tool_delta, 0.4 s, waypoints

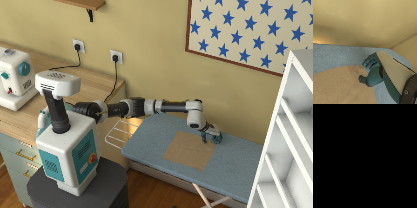R 285 1438 1384, 1 100 0, 92 0 38, 32, tips 15 23 124, 21 70 125, 4 71 126, -13 71 122, -28 73 109. Camera 1490, 0 65 76, 100 -1 0

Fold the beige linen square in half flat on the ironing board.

R498498512500500500499t500500500i500500500m500500500r500500500l500500500
